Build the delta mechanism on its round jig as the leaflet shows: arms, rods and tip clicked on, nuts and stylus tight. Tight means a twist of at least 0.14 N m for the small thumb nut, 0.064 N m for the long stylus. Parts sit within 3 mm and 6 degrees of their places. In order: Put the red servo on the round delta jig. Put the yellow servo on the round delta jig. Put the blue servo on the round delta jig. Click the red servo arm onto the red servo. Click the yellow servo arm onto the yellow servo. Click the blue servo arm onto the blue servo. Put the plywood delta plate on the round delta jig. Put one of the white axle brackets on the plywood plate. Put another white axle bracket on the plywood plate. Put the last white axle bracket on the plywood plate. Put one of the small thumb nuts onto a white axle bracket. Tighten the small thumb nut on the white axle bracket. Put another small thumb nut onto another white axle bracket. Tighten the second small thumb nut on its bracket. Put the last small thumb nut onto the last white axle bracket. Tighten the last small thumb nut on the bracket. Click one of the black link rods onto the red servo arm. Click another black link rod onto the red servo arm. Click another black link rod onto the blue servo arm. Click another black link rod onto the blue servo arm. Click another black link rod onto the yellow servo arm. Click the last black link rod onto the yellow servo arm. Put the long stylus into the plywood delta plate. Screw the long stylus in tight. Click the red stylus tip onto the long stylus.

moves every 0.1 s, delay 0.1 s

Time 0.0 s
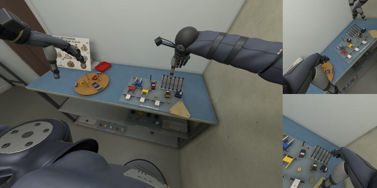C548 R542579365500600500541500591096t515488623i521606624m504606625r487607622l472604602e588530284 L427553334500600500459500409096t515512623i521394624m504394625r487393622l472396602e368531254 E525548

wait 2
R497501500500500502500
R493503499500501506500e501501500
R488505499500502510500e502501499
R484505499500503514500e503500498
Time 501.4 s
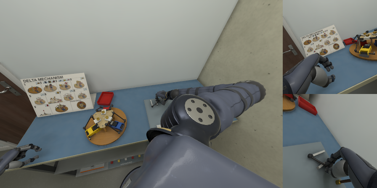C546 R534658385498599514436488576004t515536625i524555626m507555626r490540566l479539560e598565317 L361642282527588538520534408016t515469624i524438625m506437625r490460566l479461559e394600176 E445546

Rt501510497i499495498r500500497l501500497
Rt501510497i499494498m499496498
Rr500500497l501501497
Rr500500497
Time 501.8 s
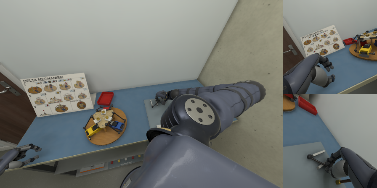C546 R534658385498599514436488576002t515538625i524554626m506556625r490540563l479539557e598565317 L361642282527588538520534408016t515469624i524438625m506437626r490460566l479461559e394600176 E445546

Rl500500498
Ri499496499l501499499
hold
hold
Rl501499500
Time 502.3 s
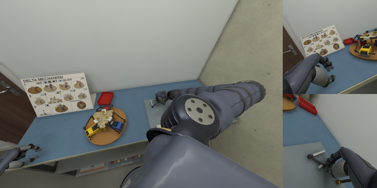C546 R534658385498599514436488576002t515538625i524554626m506556625r491540561l479539555e598565317 L361642282527588538520534408016t515469624i524438625m506437625r490460566l479461559e394600176 E445546

hold
Ri499497499
hold
hold
hold
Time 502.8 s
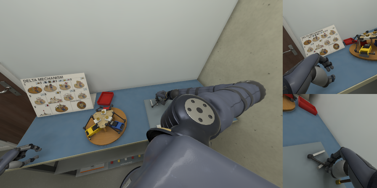C546 R534658385498599514436488576002t515538625i524555626m506556625r491540561l480538555e598565318 L361642282527588538520534408016t515469624i524438625m506437625r490460566l479461559e394600176 E445546

hold
R500497500
R500494500
R500491500
R500490500
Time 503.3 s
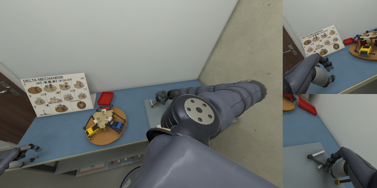C546 R534657385498599514436488576002t515538625i524555626m506556625r491540561l480538555e598564317 L361642282527588538520534408016t515469624i524438625m506437626r490460566l479461559e394600176 E445546

R500490500
R500492500
hold
hold
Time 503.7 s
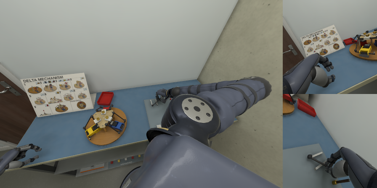C546 R534653385498599514436488576002t515538625i524555626m506556625r491540561l480538555e599560318 L361642282527588538520534408016t515469624i524438625m506437625r490460566l479461559e394600176 E445546

hold
hold
R500492500
R498484499500500499500
R489477493499500496500
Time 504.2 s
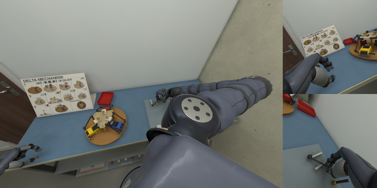C546 R534652385498599514436488576002t515538625i524555626m506556625r491540561l480538555e599559317 L361642282527588538520534408016t515469624i524438625m506437626r490460566l479461559e394600176 E445546

R477474486497500492500
R466476479495500490500
R458480475495500489500e487499523
R455484473496500489500
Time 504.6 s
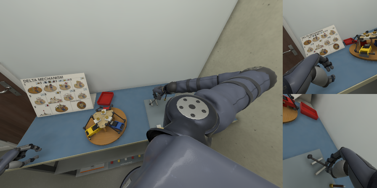C546 R525641379508599510435497576002t515538625i524555626m506556625r491540561l480538555e597552322 L361642282527588538520534408016t515469624i524438625m506437625r490460566l479461559e394600176 E445546

R455485473497500490500
R455487472498499491500
R454488471498499491500
R454487471499499492500
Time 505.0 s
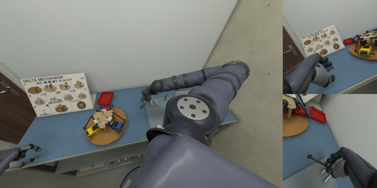C546 R506635367522597506435510575002t515538625i524555626m506556625r491540561l480538555e586554336 L361642282527588538520534408016t515469624i524438625m506437625r490460566l479461559e394600176 E445546

R455487472500499493500
R456488471501499493500
R455488471502499494500
R455487471503499495500e426497529
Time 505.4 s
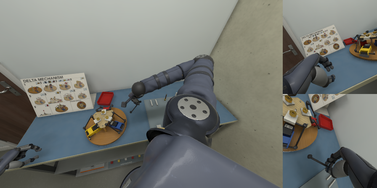C546 R487629354533594506436518574002t515538625i524555626m506556625r491540561l480538555e563556355 L361642282527588538520534408016t515469624i524438625m506437625r490460566l479461559e394600176 E445546

R455487471504499496500
R455487470504498496500
R456488469504498497500
R456488470506498498500e425496497
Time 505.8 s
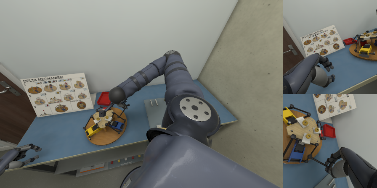C546 R468624342539591512435518574002t515538625i524555626m506556625r491540561l480538555e530556364 L361642282527588538520534408016t515469624i524438625m506437625r490460566l479461559e394600176 E445546

R456488470506498499500e427493488
R455488469507497499500e428482482
R456489469508497500500e429472473
R456495469509497501500e432468465
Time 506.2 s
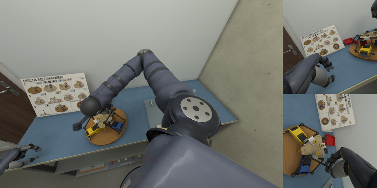C546 R449618329540589522433512573002t515538625i524555626m506556625r491540561l480538555e498552359 L361642282527589538520534408016t515469624i524438625m506437625r490460566l479461559e394600175 E445546

R457503469509496502500e437473458
R462517473510496503500e446494459
R471531479510496503500e456516463
R483536487508497503500e472530476
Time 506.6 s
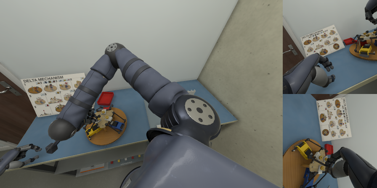C545 R431620317537585537430500571002t515538625i524555626m506556625r491540561l480538555e470542343 L361642282527588538520534408016t515469624i524438625m506437625r490460566l479461559e394600176 E445546

R494533495506497503500e486530488
R500524499
R501514500
R501507500
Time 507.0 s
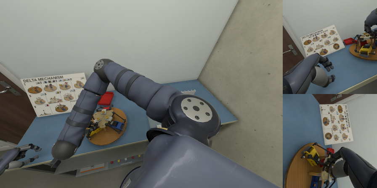C546 R426633314533583546427491568002t515538625i524555626m506556625r491540561l480538555e462553335 L361642282527588538520534408016t515469624i524438625m506437625r490460566l479461559e394600175 E445546

hold
R500500500
hold
hold
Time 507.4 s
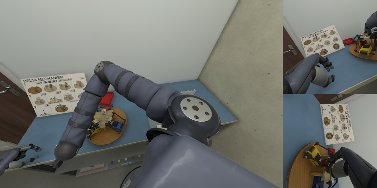C546 R426635314533583546427491568002t515538625i524555626m506556625r491540561l480538555e462555335 L361642282527588538520534408016t515469624i524438625m506437626r490460566l479461559e394600176 E445546

R500501498504499500500
R500503496507499500500
R500506496505499500500
R500508499
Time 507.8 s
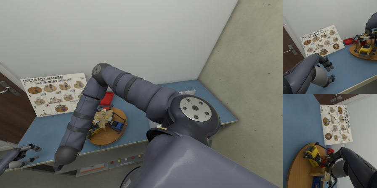C546 R426636313532580551426487566002t515538625i524555626m506556625r491540561l480538555e460556333 L361642282527588538520534408016t515469624i524438625m506437626r490460566l479461559e394600176 E445546

R501508501
R501505501
R500502500
hold
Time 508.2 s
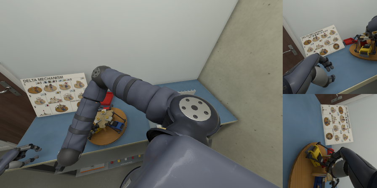C546 R426639313532580551426487566002t515538625i524555626m506556625r491540561l480538555e459558331 L361642282527588538520534408016t515469624i524438625m506437626r490460566l479461559e394600175 E445546

hold
hold
hold
Rt500504499i500498499m500498499
Rt499500500i500499500m500499500
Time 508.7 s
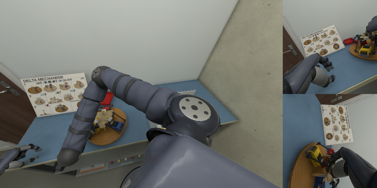C546 R426639313532580551426487566002t515538625i524555626m506556625r491540561l480538555e459558331 L361642282527588538520534408016t515469624i524438625m506437626r490460566l479461559e394600176 E445546

Rt500498500i500502500m500502500
Rt500497500i500503500m500503500
Rt500497500i500505500m500504500
Rt500496500i499507500m500505500r500500501l500500501
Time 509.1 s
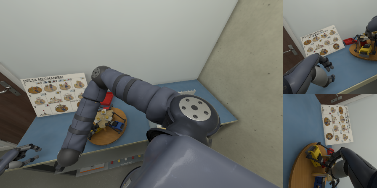C546 R426639313532580551426487566007t515536625i524557626m506558626r491540561l480538555e459558331 L361642282527588538520534408016t515469624i524438625m506437625r490460566l479461559e394600176 E445546

Ri499504500m500502500r500500502l499500503
Ri499502499r500501504
Ri500499499l500501503
Rr500500502l500501502
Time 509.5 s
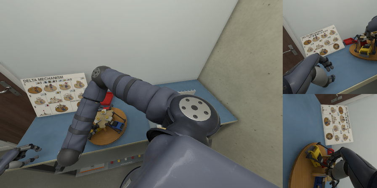C546 R426639313532580551426487566014t515533625i523562626m506561626r491540564l479538557e459558331 L361642282527588538520534408016t515469624i524438625m506437625r490460566l479461559e394600176 E445546

Rr499500502
Rl500500501
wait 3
R500500499
R495501496
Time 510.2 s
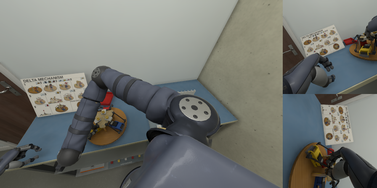C546 R426639313532580551426487566013t515533625i524561625m506561626r490540566l479539559e459558331 L361642282527588538520534408016t515469624i524438625m506437625r490460566l479461559e394600176 E445546

R490501493
R489501491
R491501492
R495501495
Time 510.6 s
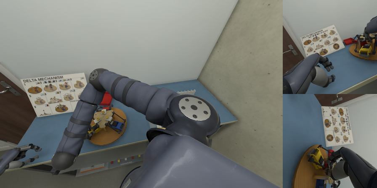C546 R422639310532580551426487566013t515533625i524561625m506561626r490540566l479539559e457559329 L361642282527588538520534408016t515469624i524438625m506437625r490460566l479461559e394600176 E445546

R498500499
R500500500
hold
hold
R500501500t500506500i500495500m500494500
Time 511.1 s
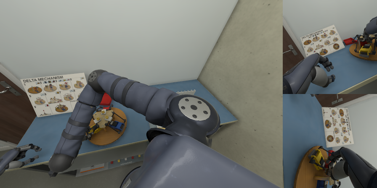C546 R421639309532580551426487566013t515533625i524561625m506561626r490540566l479539559e456560327 L361642282527588538520534408016t515469624i524438625m506437625r490460566l479461559e394600176 E445546

hold
R501501501t500507500i500495500m500494500
R501501501t500506500i500494500m500494500e498498497
R500502500500500501500t500505500i500495500
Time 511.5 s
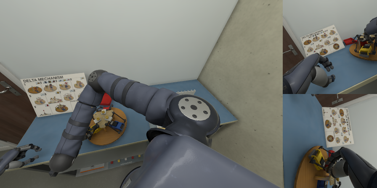C546 R421640309532580551426487566001t515539625i524556626m506554626r490540566l479539559e456560328 L361642282527588538520534408016t515469624i524438625m506437625r490460566l479461559e394600176 E445546

R500502500t500504499i500498499m500498499
Rt501508498i499497499m500497498r500500499l500501499
R501501500t501512496i499496498m500495497r500500497l501500497
R500502500t501508497i499497499m500496498l501501497
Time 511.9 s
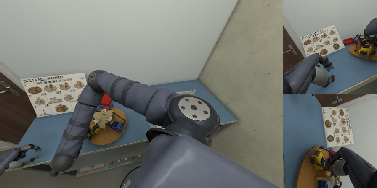C546 R421641309531580551426486566000t515543625i524553625m506552625r490540565l478539559e456560327 L361642282527588538520534408016t515469624i524438625m506437625r490460566l479461559e394600176 E445546

R500503500t500504498i500498499m500497499r500500497
R500505501r500500497l500500498
R501506501t500504499l500501498
R501507501r500501498
